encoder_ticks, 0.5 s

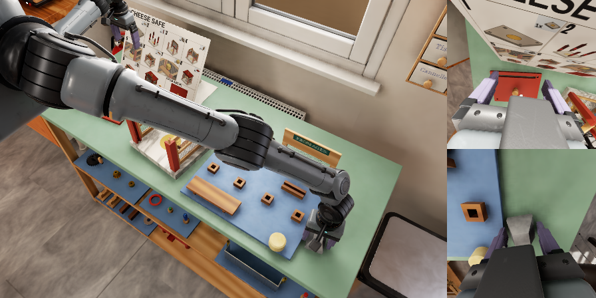R joints 48 60 -111 32 -35 30 72, 311 -728 30, 0 0 -100, 18 -98 0, 63. L joints 30 -2 11 74 -28 -105 19, 587 259 201, 0 0 -100, 0 -100 0, 94. Torso joints 647. Base. Camera -177 -714 978, 52 34 -79, 55 -84 0
2595,2733,788,2416,1653,2392,2868,63,2392,2023,2169,2893,1729,848,2265,94,647,0,0,2048

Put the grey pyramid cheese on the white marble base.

2598,2736,789,2421,1650,2389,2867,60,2392,2023,2169,2892,1729,848,2265,94,647,0,0,2048
